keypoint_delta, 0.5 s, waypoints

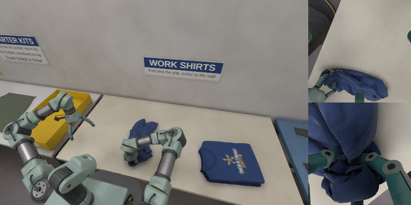R -193 1004 551, -5 99 16, -26 15 -96, 25, tips 0 -38 145, 9 -1 146, -14 2 147. L -508 765 645, 0 100 0, -71 0 70, 142, tips 0 82 147, 71 -41 147, -71 -41 147. Base. Camera 1045, -3 66 75, 100 4 0

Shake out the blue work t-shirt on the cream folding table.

R500501502498502488504499511t500496501i492502500m510501498 L500500500 B500500500
